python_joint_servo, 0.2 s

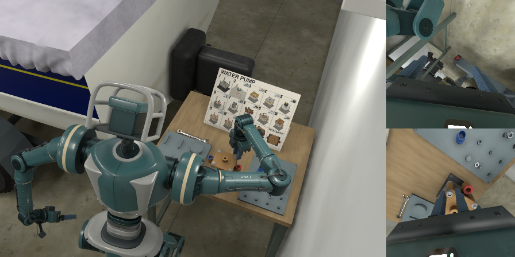R joints 71 72 -71 111 -95 93 89, 408 -347 931, 0 0 -100, -78 -63 0, 23. L joints 5 57 -119 63 -104 -66 -159, 82 390 557, 61 -46 -64, 18 87 -46, 110. Torso joints 382. Base. Camera -761 -391 2283, 67 15 -72, 27 -96 6
right.servo_j([1.231, 1.252, -1.231, 1.941, -1.661, 1.621, 1.556])
right.gripper.move(0.023)
left.servo_j([0.092, 0.998, -2.084, 1.104, -1.807, -1.153, -2.777])
left.gripper.move(0.110)
torso.move(0.382)
base.move(0.000, 0.000, 0.000)

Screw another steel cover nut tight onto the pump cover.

right.servo_j([1.244, 1.253, -1.247, 1.942, -1.658, 1.617, 1.026])
left.servo_j([0.092, 0.999, -2.084, 1.105, -1.807, -1.153, -2.777])
